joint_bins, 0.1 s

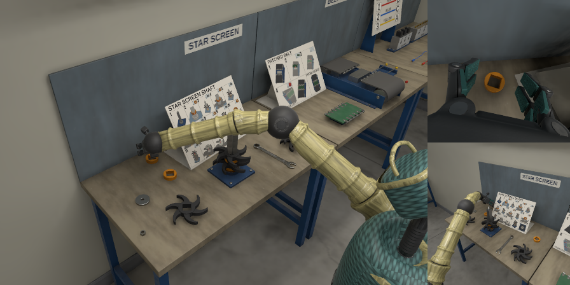R joints 125 2 28 61 101 61 91, 1069 -166 86, 55 -52 -66, -69 -73 0, 84. Torso joints 330. Base. Camera 212 806 1062, 39 -70 -60, -87 -49 0

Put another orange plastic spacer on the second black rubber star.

127 128 128 127 128 128 129 191 128 128 128 128
